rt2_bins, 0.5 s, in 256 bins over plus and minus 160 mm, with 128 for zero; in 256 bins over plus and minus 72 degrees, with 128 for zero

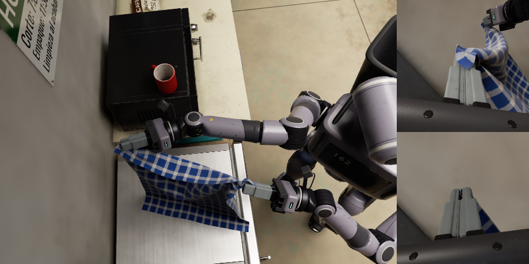R 614 -558 1391, 86 -50 12, -42 -82 -39, 3. L 496 -215 1384, 49 -85 19, -49 -45 -75, 2. Camera 716 -136 2242, -28 -30 -91, -64 76 -6

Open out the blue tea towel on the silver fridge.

0 78 110 90 128 146 118 241 79 111 83 122 159 112 255
